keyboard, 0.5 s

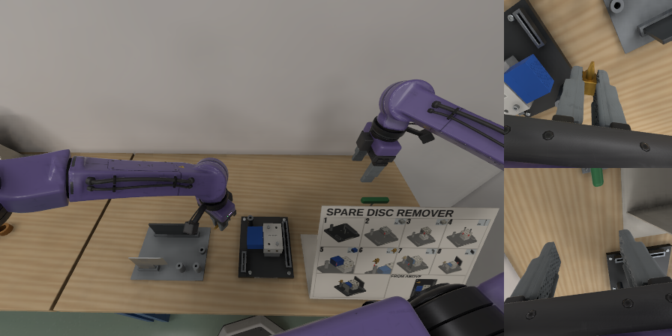R 310 444 385, -1 100 1, -1 1 -100, 68. L -91 565 277, 0 100 0, -77 0 64, 15. Base. Camera 706, 0 76 65, 100 0 0

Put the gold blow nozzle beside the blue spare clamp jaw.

L> d28 f1 w19 e21 x15
